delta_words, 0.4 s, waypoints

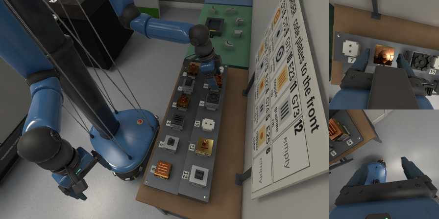R -253 553 121, 17 98 -12, -58 0 -82, 94. L 187 582 542, 40 91 -12, -29 0 -96, 80. Base. Camera 685, -6 83 56, 100 7 0

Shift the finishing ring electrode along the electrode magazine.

R right 0 L right 2 down 5 near 1 tipaway 0 close 38 B500500500
